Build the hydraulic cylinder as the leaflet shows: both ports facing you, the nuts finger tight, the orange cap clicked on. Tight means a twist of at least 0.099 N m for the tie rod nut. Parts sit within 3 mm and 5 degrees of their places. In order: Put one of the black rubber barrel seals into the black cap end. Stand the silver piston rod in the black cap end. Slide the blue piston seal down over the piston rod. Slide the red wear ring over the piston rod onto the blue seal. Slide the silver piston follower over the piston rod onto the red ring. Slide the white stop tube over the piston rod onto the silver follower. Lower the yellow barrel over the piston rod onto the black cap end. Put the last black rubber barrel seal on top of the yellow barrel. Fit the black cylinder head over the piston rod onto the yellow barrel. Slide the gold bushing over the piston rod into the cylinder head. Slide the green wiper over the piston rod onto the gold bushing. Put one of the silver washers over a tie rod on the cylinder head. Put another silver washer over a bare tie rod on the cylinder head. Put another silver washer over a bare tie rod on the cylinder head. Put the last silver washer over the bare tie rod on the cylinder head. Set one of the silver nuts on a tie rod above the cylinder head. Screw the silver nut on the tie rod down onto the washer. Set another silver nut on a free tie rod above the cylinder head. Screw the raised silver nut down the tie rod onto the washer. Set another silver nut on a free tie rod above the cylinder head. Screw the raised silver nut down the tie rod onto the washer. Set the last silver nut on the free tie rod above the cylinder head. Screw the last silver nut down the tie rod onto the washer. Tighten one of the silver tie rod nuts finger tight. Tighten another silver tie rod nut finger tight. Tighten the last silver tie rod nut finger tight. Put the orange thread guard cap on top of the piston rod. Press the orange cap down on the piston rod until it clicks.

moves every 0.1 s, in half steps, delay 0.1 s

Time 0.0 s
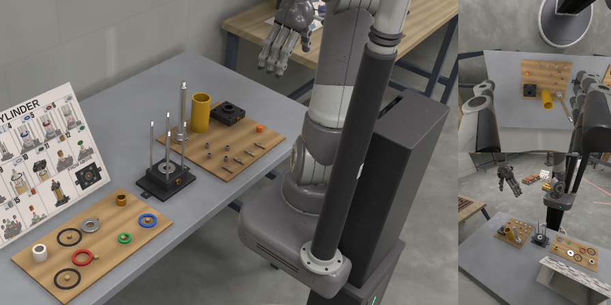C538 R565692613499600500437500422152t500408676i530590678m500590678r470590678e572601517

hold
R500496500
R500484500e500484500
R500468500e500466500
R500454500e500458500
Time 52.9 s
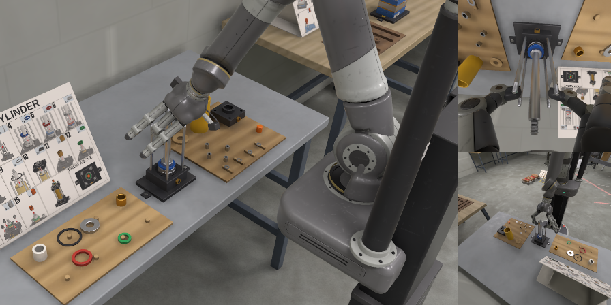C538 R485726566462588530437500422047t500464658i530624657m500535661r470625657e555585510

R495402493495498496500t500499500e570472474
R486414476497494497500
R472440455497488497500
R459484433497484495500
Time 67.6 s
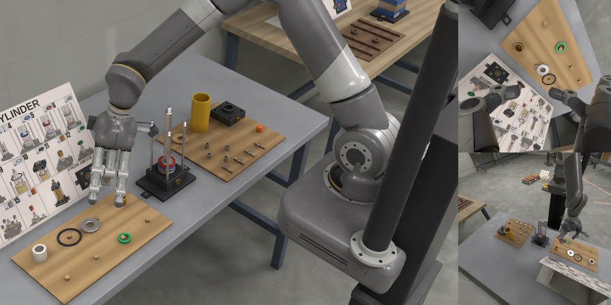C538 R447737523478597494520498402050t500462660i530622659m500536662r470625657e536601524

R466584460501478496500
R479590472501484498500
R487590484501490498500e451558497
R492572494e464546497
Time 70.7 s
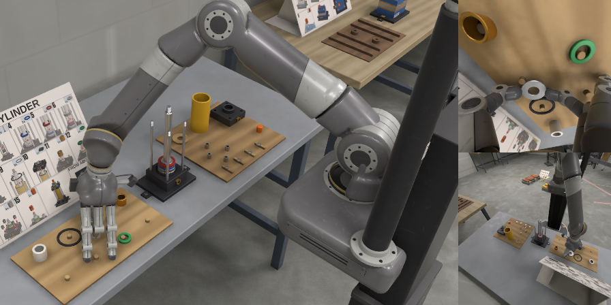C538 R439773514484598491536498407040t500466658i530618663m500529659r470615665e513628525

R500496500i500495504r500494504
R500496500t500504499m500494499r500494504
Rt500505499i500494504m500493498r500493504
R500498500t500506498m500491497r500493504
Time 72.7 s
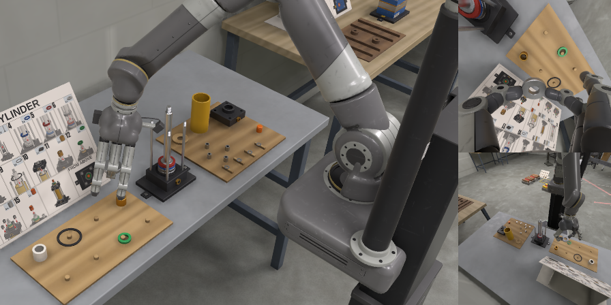C538 R454732531481598497503498400038t500467658i530594676m500529661r470595676e537599523

R555434562501536498500
R553434558500536497500
R553434561500536497500
R552432563500536500500
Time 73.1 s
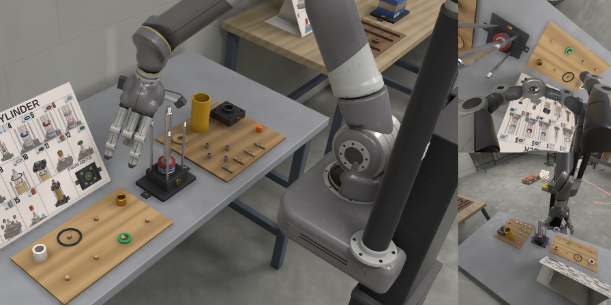C538 R466717545481598502475497403038t500467658i530594676m500529661r470595676e551589519

R553434561500536500500
R553440561500536497500
R550464559500534497500
R546498555500532497500
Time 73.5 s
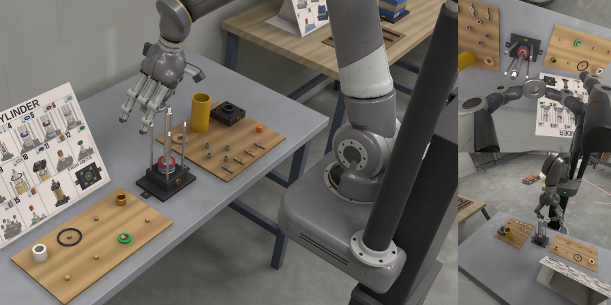C538 R478703559482598507449497414038t500467658i530594676m500529661r470595676e562583514

R534526540501522498500
R515538520500510500500
R503534503
R501518498
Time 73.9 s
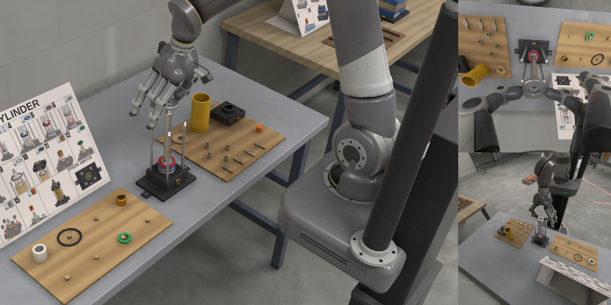C538 R484709566484598509438497422038t500467658i530594676m500529661r470595676e563583516

hold
R500500500
hold
hold
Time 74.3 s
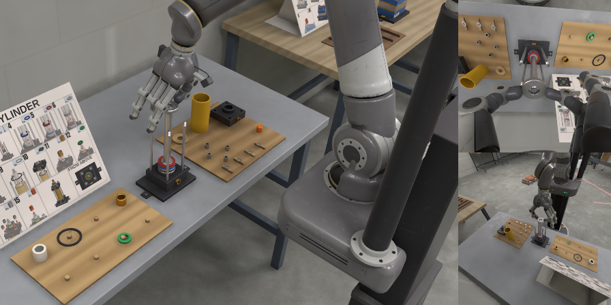C538 R484711565484598509438497422038t500467658i530594676m500529661r470595676e562584516

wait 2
R501506498
R501514498497500500500
R501516498
R502514501
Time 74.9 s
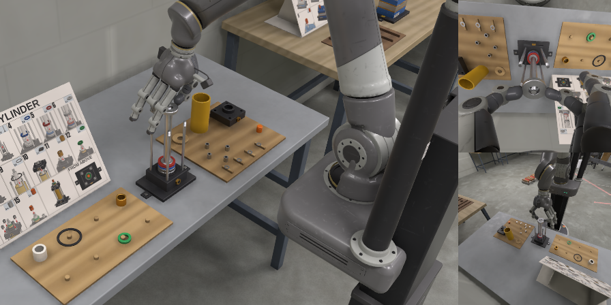C538 R484712565484598508438496422038t500467658i530594676m500529661r470595676e561584517

R502512501502500501500
R501516498503500505500
R501522498513500516500
R504526498521500525500
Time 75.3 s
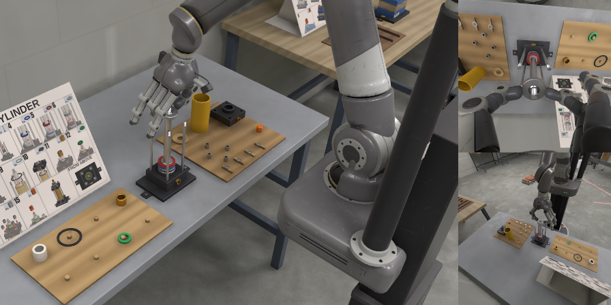C538 R484716565482598509438496422038t500467658i530594676m500529661r470595676e561585518

R505530497521500525500
R505536497518500522500
R503546497515500520500
R504554495512500517500
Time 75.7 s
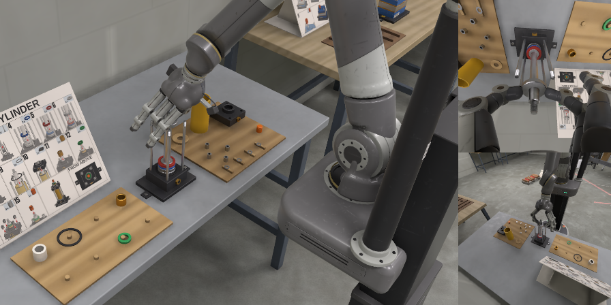C538 R484722565466591523438497421038t500467658i530594676m500528661r470595676e561584515

R503560497511500514500
R501560498511500514500
R503558497513500516500
R504554498515500517500e439540512
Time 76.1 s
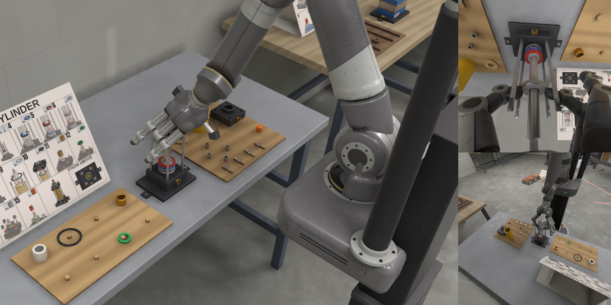C538 R484735565455584531439496421038t500467658i530594676m500528661r470595676e550588515

R504554498514500514500e440546521
R504552498513500513500e440550523
R503548500508500509500e450546521
R503542500e462538518
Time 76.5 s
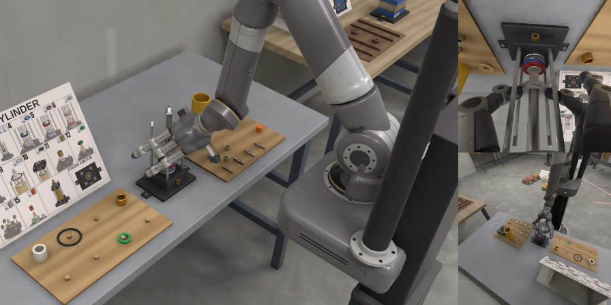C538 R484747565446575539439497421038t500467658i530594676m500528661r470595676e537598519

R500528500
R500516500
R500508500
R500506500
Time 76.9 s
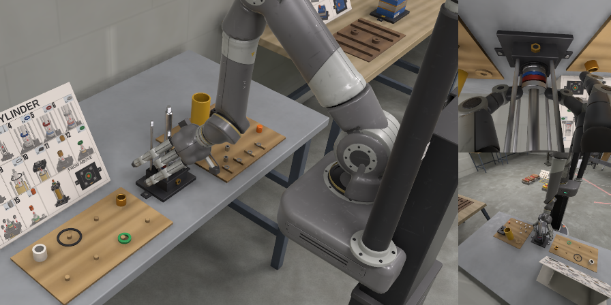C538 R484753565445573540439497421038t500467658i530594676m500528660r470595676e531604522

hold
hold
hold
hold
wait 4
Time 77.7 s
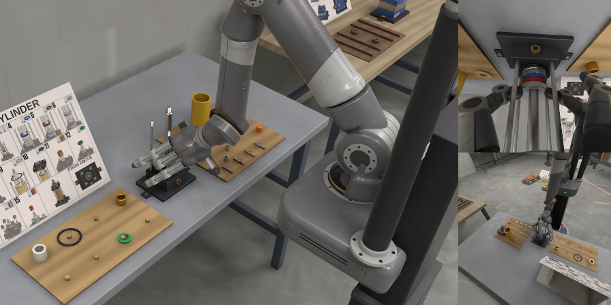C538 R484754565445573540439497421038t500467658i530594676m500528661r470595676e530605522

hold
R502502501t500503499m500495498
Rt500501500m500499500
Rt500498500m500502500
Rt500497500m500503500
Rt500495500m500505500
Ri500502499m500505500r500502499
Rt500498500i500511495r500511494
Ri500516491r500517491
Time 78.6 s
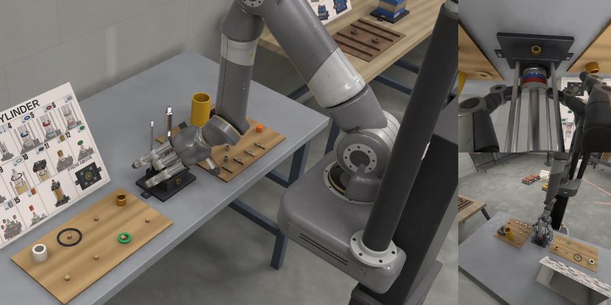C538 R484754565445573540439497421046t500463658i530595676m500533661r470595676e530605522

Rt500501500i500520488r500517490
Ri500518488r500516489
Ri500513490r500513490
Ri500508494r500510492
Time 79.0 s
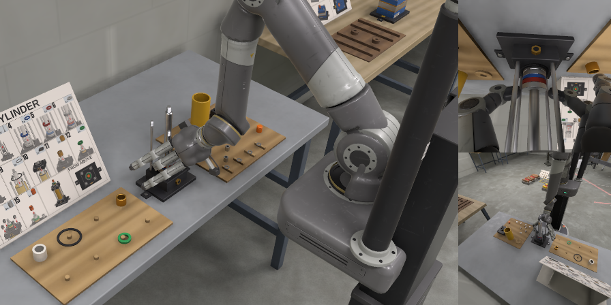C538 R484754565445573540439497421048t500463658i530616664m500535661r470614665e530605522

hold
Rt500498503m500502502
Rt500490511m500514511
Rt500467519m500534518
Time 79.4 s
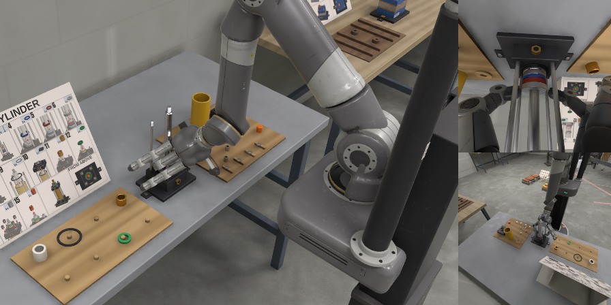C538 R484754565445573540439497421049t500463659i530625657m500535661r470624658e530605522

Rt500456516m500541515
Rt500460507i500500499m500534506
Rt500476500m500523499
Rt500486498i500502498
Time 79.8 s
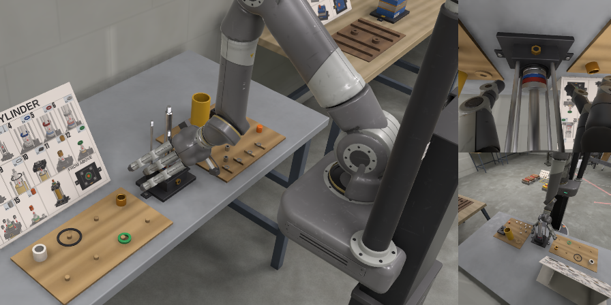C538 R484754565445573540439497421135t500421678i530624658m500579680r470624658e530605522

Rm500505499
Rt500497499
R498488499
R498466499503502497500
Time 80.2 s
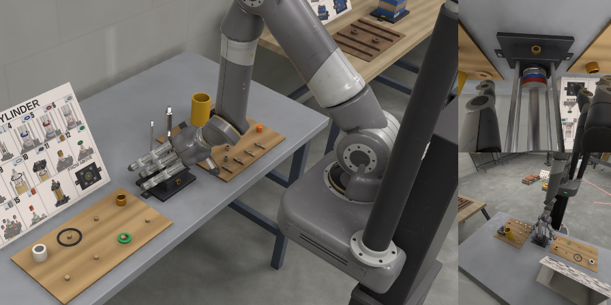C538 R484754565445573540439497421152t500407676i530623659m500590678r470624658e530605522

R499444502499504492500
R497430500490502484500
R496422502485502480500
R497418503483502476500
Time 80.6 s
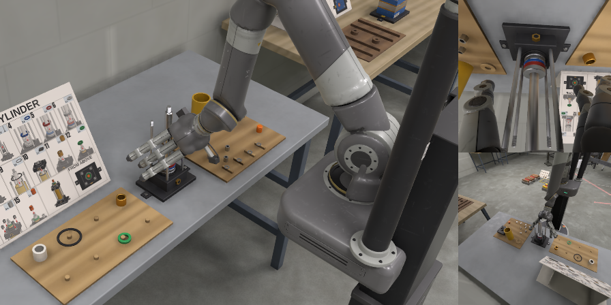C538 R484743565450578539438499422152t500407676i530623658m500590678r470624657e539595515

R497416500482500478500t500503500i500501498m500497500
R497408500487500484500t500503501i500501499m500494502r500499501
R500400503493500489500t500503500i500502498m500497500r500501499
R498396499t500504500m500496500
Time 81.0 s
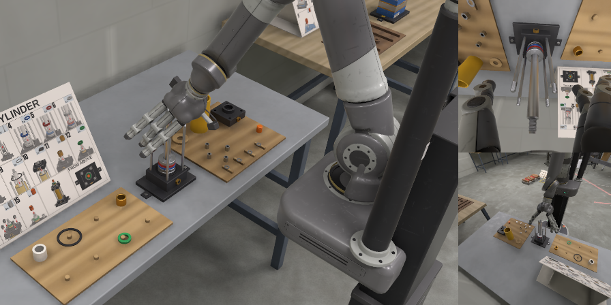C538 R484725565463588530437500422152t500410676i530621660m500587678r470624657e557584509

R497396497497500497500t500507499m500493499r500501499
R488402490t500509499m500496499
R475412477t500506499m500494499
R455452454500500500500t500509500m500495500
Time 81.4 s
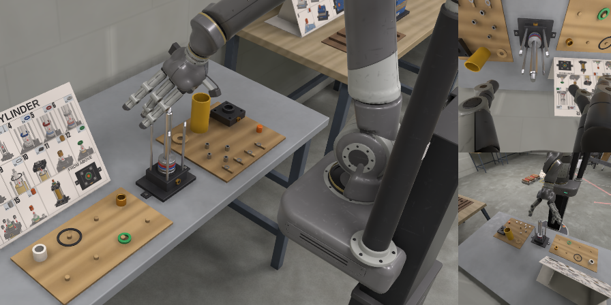C538 R483702564464589528437499422139t500417676i530621660m500580678r470625657e571578501

R442496435t500508500m500491500
R437532431t500508500m500494500
R440550431499500502500t500507499m500492500
R442556432499498504500t500506499m500494500
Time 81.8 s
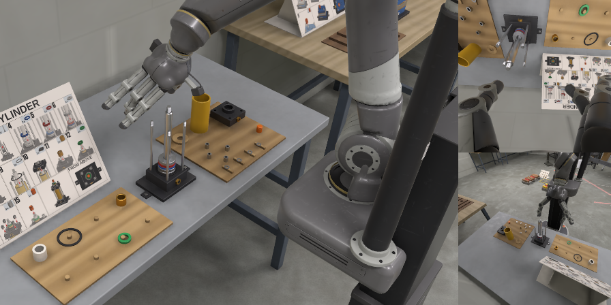C538 R472699551465589528437500422122t500427676i530621660m500572678r470625657e569578499

R443554434t500506500m500491500e435520481
R443556434t500507500m500494500
R443556434t500507500m500491500
R445554435500498503500t500508500m500494500
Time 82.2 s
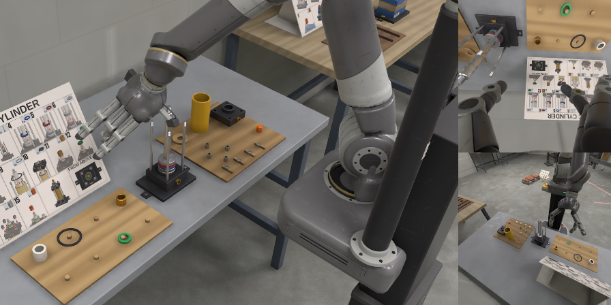C538 R459712536463589527438498422106t500433676i530621660m500563678r470625657e554583495

R446554433t500507500m500491500
R443554434t500507500m500494500
R440554434499498502500t500507500m500494500
R441554437t500507500m500495500
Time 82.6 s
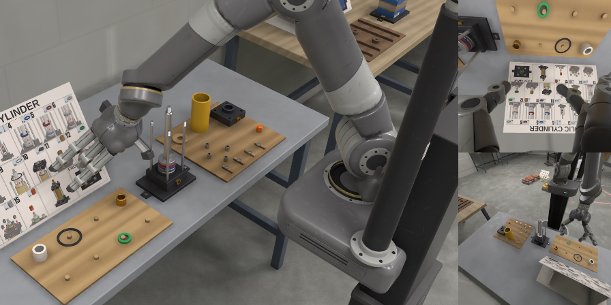C538 R446724521463589527438498422089t500441676i530621660m500554678r470625657e539591487

R443554436499498504500t500507500m500491500
R443554434t500510500m500495500
R440554434t500511500m500492500
R442554435t500510500m500495500
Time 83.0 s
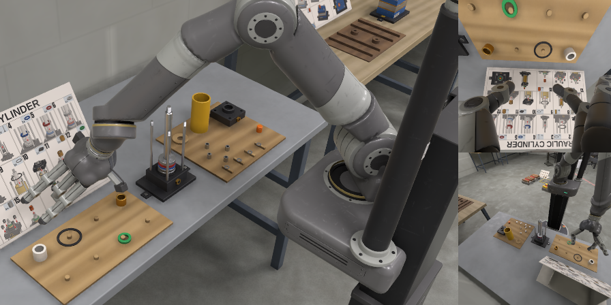C538 R433736507461588526439496421073t500450676i530621660m500546678r470625657e526602478

R443554436t500507500m500492500
R445556440499498504500t500505500m500495500
R450556447t500505500m500495500
R468548466t500505500m500495500
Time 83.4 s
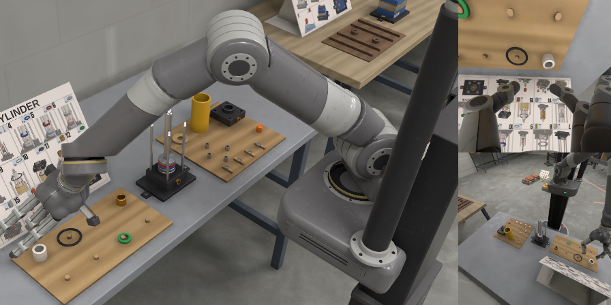C538 R420749492460588526439496421056t500459676i530621660m500539678r470625657e515616469

R484534482m500495500
R493518492t500503499i500502498m500496499r500499501
R497506497t500501500i500503497m500498500r500499500
R500502500i500505496r500500499
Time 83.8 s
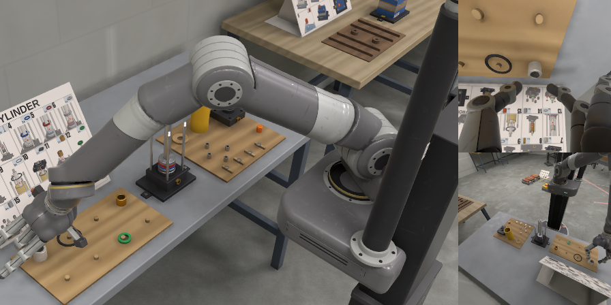C538 R415757487460588526439495421047t500464676i530621660m500534678r470625657e511624465

Rr500501499
Ri500503497
hold
hold
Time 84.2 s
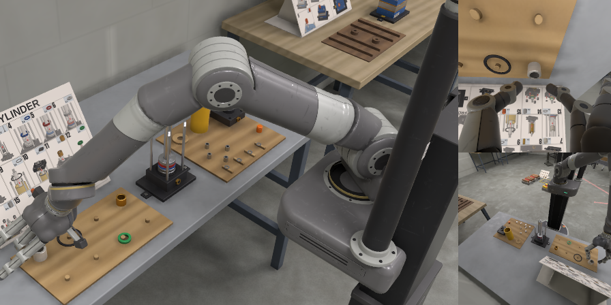C538 R415757487459588526439495421046t500464676i530625657m500533678r470625656e511624465

R501512498
R503526497
R501534496
R500534497
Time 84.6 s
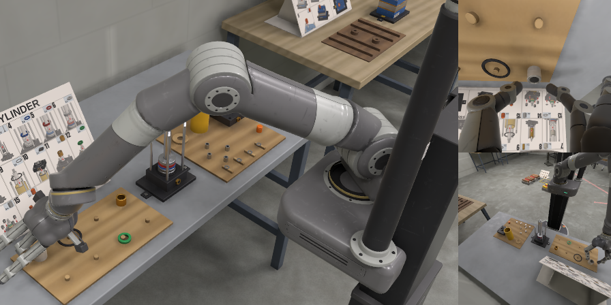C538 R415761486459588526439495421046t500464676i530625657m500533678r470625656e510626465

R503528500
R502516501
R500508500
hold
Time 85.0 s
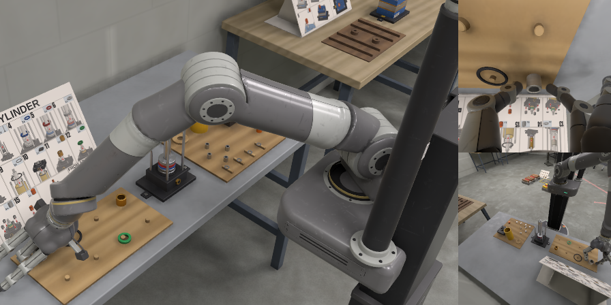C538 R415767486459588526439495421046t500464676i530625657m500533678r470625656e508631463

hold
Rt500504500m500496500
Rt500505500
Rt500505500m500496500
Rt500505500m500496500
